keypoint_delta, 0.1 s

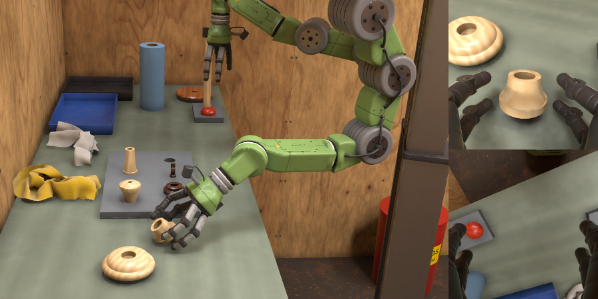R 4 518 1906, 0 100 0, -24 0 -97, 126, tips 18 -74 147, 18 74 147, -18 74 147, -18 -74 147. L -100 704 1232, -73 62 -29, -36 0 93, 75, tips 19 46 147, 18 -45 147, -18 -46 146, -18 46 147. Base. Camera 735, 2 38 93, 100 -4 0

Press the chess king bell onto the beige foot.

R500500500 L490486496518522508517521508t500500500i500500500m500500501r500500500 B500500500
